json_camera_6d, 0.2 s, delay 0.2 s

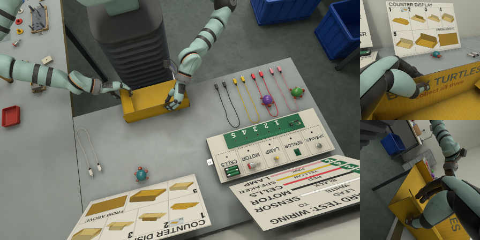R -244 -108 921, 40 46 79, 90 -36 -25, 37, tips 11 13 104, 18 62 105, 4 62 105. L -56 -60 849, -62 49 61, -26 -86 43, 0, tips 16 -37 103, 18 -44 105, 7 -44 104. Base. Camera 853, -6 -33 -94
{"right": {"position": [-0.244, -0.108, 0.921], "rotation": [-0.171, -0.813, 0.556, 0.901, -0.358, -0.247], "gripper": 0.037, "thumb": [0.011, 0.013, 0.104], "index": [0.018, 0.062, 0.105], "middle": [0.004, 0.062, 0.105]}, "left": {"position": [-0.056, -0.060, 0.849], "rotation": [-0.738, -0.107, -0.666, -0.262, -0.865, 0.429], "gripper": 0.000, "thumb": [0.016, -0.037, 0.103], "index": [0.018, -0.044, 0.105], "middle": [0.007, -0.044, 0.104]}, "base": [0.000, 0.000, 0.000]}

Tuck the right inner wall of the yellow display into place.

{"right": {"position": [-0.245, -0.102, 0.931], "rotation": [-0.209, -0.803, 0.558, 0.946, -0.310, -0.093], "gripper": 0.010, "thumb": [0.015, 0.035, 0.100], "index": [0.018, 0.051, 0.103], "middle": [0.004, 0.057, 0.104]}, "left": {"position": [-0.056, -0.057, 0.860], "rotation": [-0.741, -0.096, -0.665, -0.261, -0.871, 0.416], "gripper": 0.000, "thumb": [0.019, -0.072, 0.078], "index": [0.016, -0.019, 0.089], "middle": [0.004, -0.032, 0.097]}, "base": [0.000, 0.000, 0.000]}
